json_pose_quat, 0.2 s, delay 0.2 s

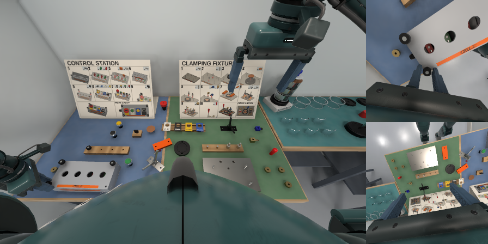R 377 -177 1241, 0 0 -100, 0 100 0, 110. L 242 480 925, -1 1 -100, -70 -71 0, 26. Base. Head 0 50. Camera 106 0 1431, 64 0 -77, 0 -100 0
{"right": {"position": [0.377, -0.177, 1.241], "rotation": [0.000, 0.000, 1.000, 0.000], "gripper": 0.110}, "left": {"position": [0.242, 0.480, 0.925], "rotation": [0.002, -0.925, 0.379, 0.004], "gripper": 0.026}, "base": [0.000, 0.000, 0.000], "head": [-0.001, 0.874]}

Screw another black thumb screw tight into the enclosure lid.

{"left": {"position": [0.244, 0.479, 0.923], "rotation": [0.001, -0.821, 0.571, 0.001], "gripper": 0.000}, "head": [-0.003, 0.872]}
